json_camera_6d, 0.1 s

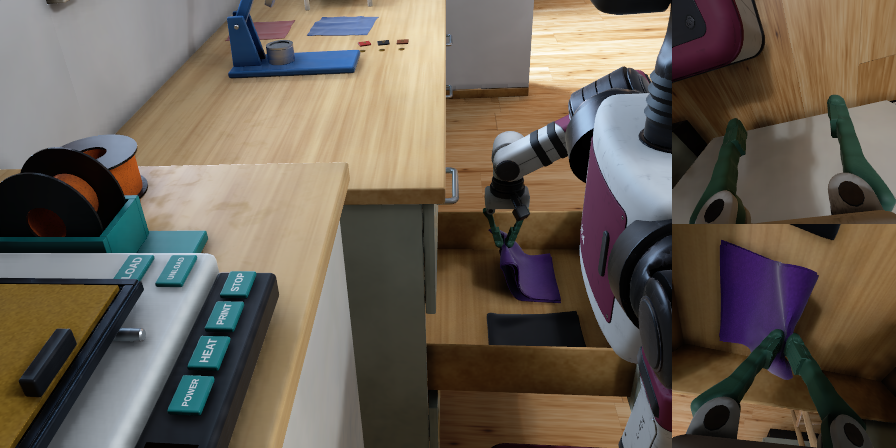R 361 34 1423, 8 85 52, -99 0 16, 3. L 143 580 874, 9 84 53, -14 54 -83, 100. Camera 1239, -9 -84 -53
{"right": {"position": [0.361, 0.034, 1.423], "rotation": [-0.140, 0.522, -0.841, -0.987, -0.004, 0.162], "gripper": 0.003}, "left": {"position": [0.143, 0.580, 0.874], "rotation": [0.986, -0.006, -0.167, -0.138, 0.536, -0.833], "gripper": 0.100}}

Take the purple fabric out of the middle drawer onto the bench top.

{"right": {"position": [0.374, -0.005, 1.400], "rotation": [-0.134, 0.520, -0.844, -0.978, 0.071, 0.198], "gripper": 0.000}, "left": {"position": [0.143, 0.581, 0.874], "rotation": [0.986, -0.005, -0.167, -0.138, 0.536, -0.833], "gripper": 0.100}}
